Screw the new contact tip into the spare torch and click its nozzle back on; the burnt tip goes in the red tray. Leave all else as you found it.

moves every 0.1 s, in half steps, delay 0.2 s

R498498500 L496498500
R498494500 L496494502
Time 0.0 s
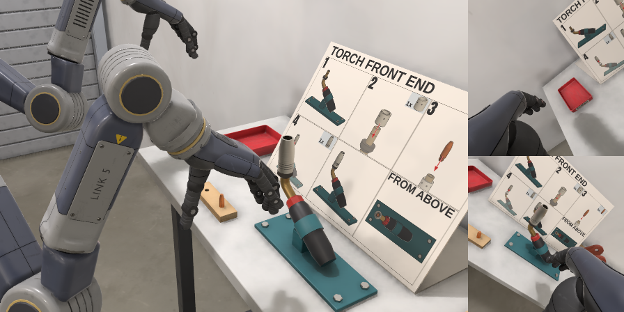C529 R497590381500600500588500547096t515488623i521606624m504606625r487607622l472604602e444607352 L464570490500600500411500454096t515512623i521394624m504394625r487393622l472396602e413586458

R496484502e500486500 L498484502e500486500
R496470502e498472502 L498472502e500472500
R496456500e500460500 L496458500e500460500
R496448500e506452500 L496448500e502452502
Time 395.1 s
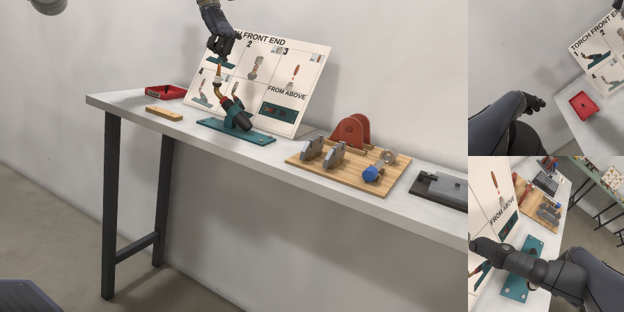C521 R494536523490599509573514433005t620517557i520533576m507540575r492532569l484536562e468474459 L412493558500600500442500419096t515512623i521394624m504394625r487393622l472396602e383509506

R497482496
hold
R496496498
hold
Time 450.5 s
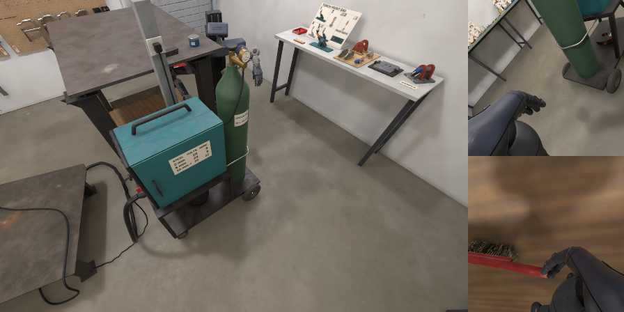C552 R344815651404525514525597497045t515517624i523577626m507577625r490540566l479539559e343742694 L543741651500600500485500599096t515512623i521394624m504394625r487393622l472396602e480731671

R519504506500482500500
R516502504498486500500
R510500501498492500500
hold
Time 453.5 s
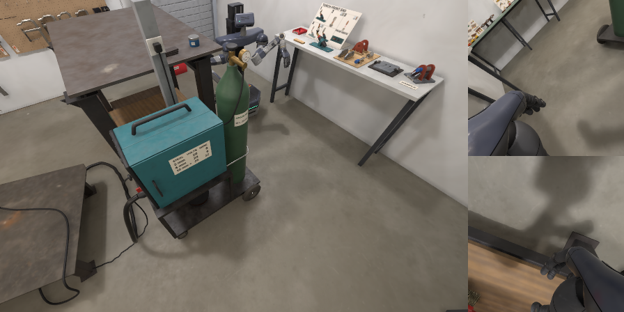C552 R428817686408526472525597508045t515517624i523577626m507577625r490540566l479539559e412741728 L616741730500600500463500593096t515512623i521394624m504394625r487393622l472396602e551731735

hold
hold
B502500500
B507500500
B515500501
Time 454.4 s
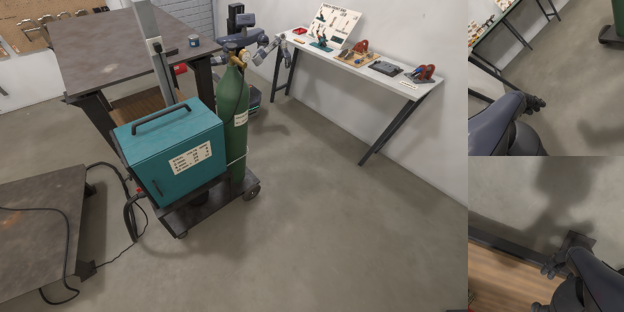C552 R431817682408526472525597508045t515517624i523577626m507577625r490540566l479539559e415741723 L620741726500600500463500593096t515512623i521394624m504394625r487393622l472396602e555731730

B551501502
B555501503
B560502503
B564502503
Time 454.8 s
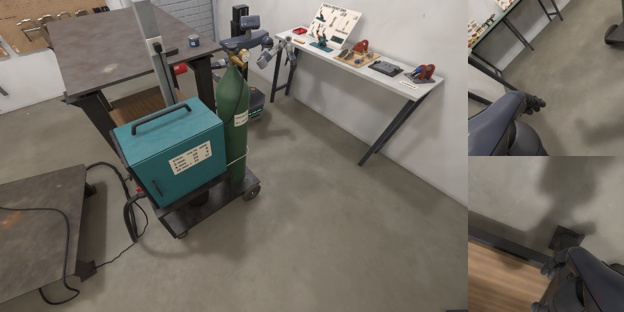C552 R441817668408526471525597508045t515517624i523577626m507577625r490540566l479539559e426741706 L629741713500600500463500593096t515512623i521394624m504394625r487393622l472396602e565731714

B566502502
B568502502
B569502503
B570502503
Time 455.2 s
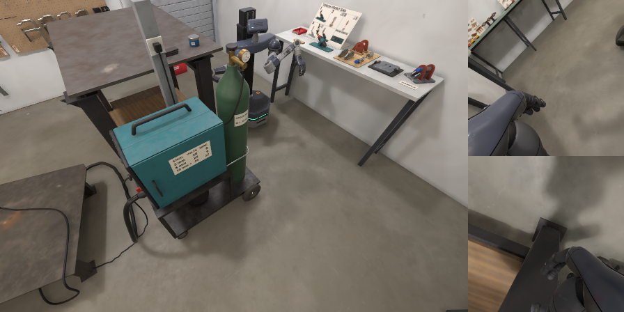C552 R459817641408526471524597508045t515517624i523577626m507577625r490540566l479539559e442741682 L647741688500600500462500592096t515512623i521394624m504394625r487393622l472396602e581731692

B569502503
B567502503
B564502503
B560501502
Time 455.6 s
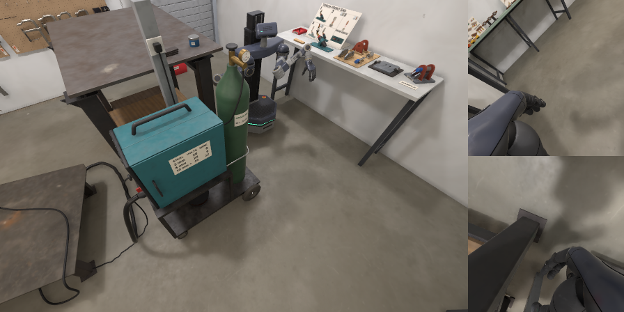C552 R477817615408526470524597509045t515517624i523577626m507577625r490540566l479539559e459741656 L664741663500600500461500592096t515512623i521394624m504394625r487393622l472396602e599731667

B555501502
B550501502
B545501502
B539501502
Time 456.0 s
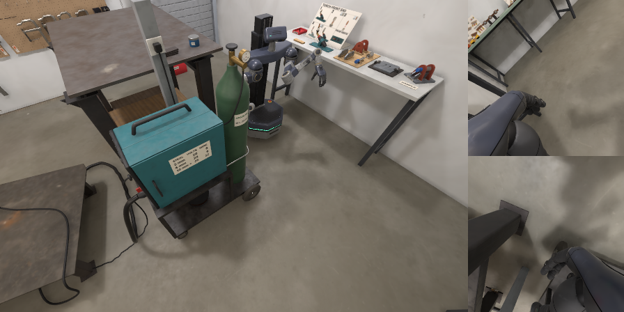C552 R493817592408526469524597509045t515517624i523577626m507577625r490540566l479539559e475741633 L680741642500600500460500592096t515512623i521394624m504394625r487393622l472396602e614731645

B531501501
B523501501
B516501501
B508500500
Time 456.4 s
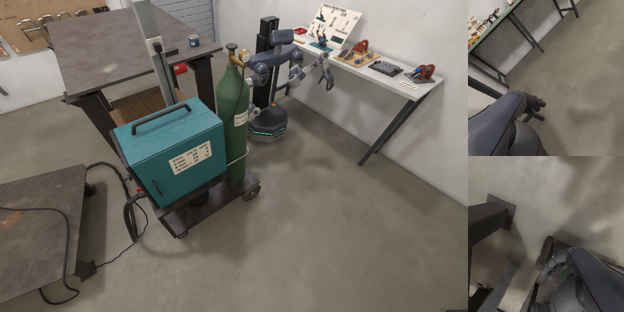C552 R503817577409526469524597509045t515517624i523577626m507577625r490540566l479539559e485741618 L690741628500600500460500592096t515512623i521394624m504394625r487393622l472396602e625731631

B503500500
B504500500
B510499500
B515499500
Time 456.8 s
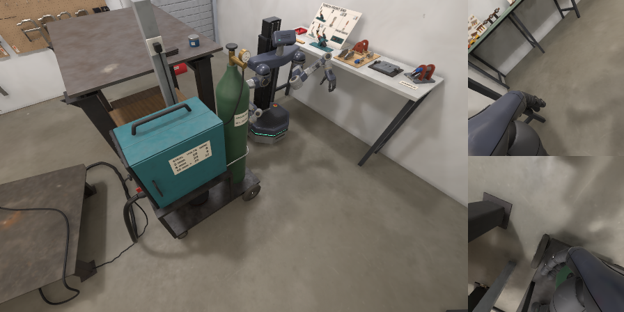C552 R506817574409526469524597509045t515517624i523577626m507577625r490540566l479539559e488741615 L693741625500600500460500592096t515512623i521394624m504394625r487393622l472396602e627731627

B520499500
B524498500
B529498500
B533498500
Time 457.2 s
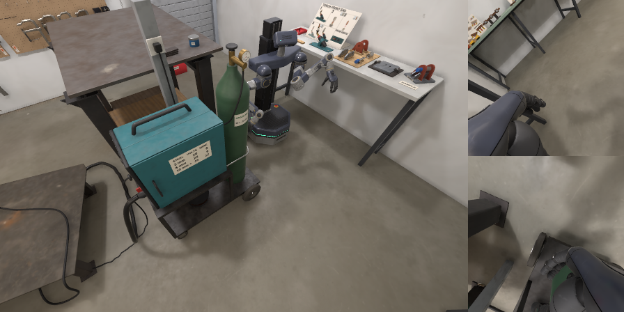C552 R509817568409526469524597509045t515517624i523577626m507577625r490540566l479539559e491741609 L696741619500600500460500592096t515512623i521394624m504394625r487393622l472396602e630731622

B538497500
B542497500
B546497500
B549496500
